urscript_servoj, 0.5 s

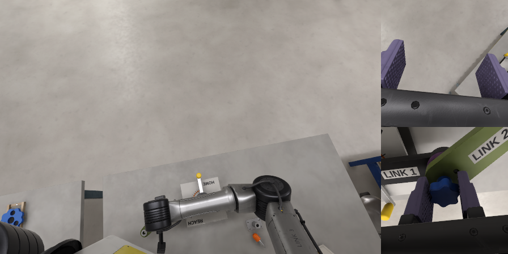R joints 43 -1 -111 113 -140 94 -93, 134 89 177, 0 0 -100, -56 83 0, 34. L joints 71 118 -25 125 -58 69 -7, 282 450 787, 76 -19 -62, -40 -89 -21, 94. Torso joints 624. Base. Head 20 69. Camera 212 19 897, 34 12 -93, 34 -94 0
servoj([0.7438, -0.0127, -1.9336, 1.9754, -2.4492, 1.6472, -1.6176]) # right
rq_move(162) # right
servoj([1.2314, 2.0642, -0.4379, 2.1896, -1.0169, 1.2096, -0.1152]) # left
rq_move(0) # left
set_torso([0.624])
set_base([0.000, 0.000, 0.0000])
set_head([0.3516, 1.2003])

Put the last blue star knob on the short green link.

servoj([0.6880, 0.0085, -1.8901, 1.9709, -2.4925, 1.6821, -0.6042]) # right
rq_move(189) # right
set_base([0.000, 0.000, 0.0003])
